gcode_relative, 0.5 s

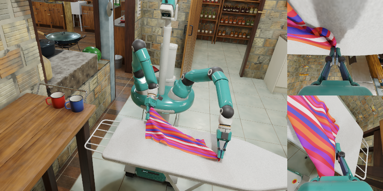R 498 -11 932, 82 7 -56, 45 -67 58, 2. L 691 427 919, 54 1 -84, 0 100 1, 2. Camera 1598 198 1737, -85 -19 -50, -24 97 5

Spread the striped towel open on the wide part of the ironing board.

T1 G91 G1 X-4.8 Y-1.1 Z-0.1 A-0.3 B0.4 C0.3 S0.4
T2 G91 G1 X-0.4 Y-1.7 Z-0.1 A0.0 B0.0 C0.0 S0.0
